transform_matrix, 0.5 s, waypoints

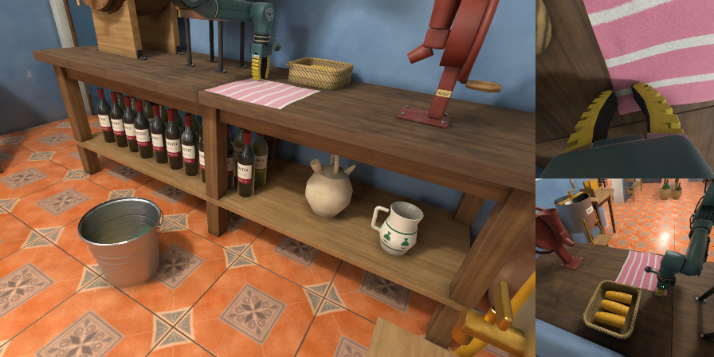R -29 310 707, 0 0 -100, 48 -88 0, 27. Base. Camera 1064 -292 980, -73 45 -51, 49 87 7
matrix: 0.875 0.483 0.003 -0.029 0.483 -0.875 0.003 0.310 0.004 -0.002 -1.000 0.707; gripper: 0.027
base: 0.000 0.000 0.000

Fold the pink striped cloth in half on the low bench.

matrix: 0.875 0.483 0.004 -0.025 0.483 -0.875 0.002 0.303 0.005 0.000 -1.000 0.704; gripper: 0.010
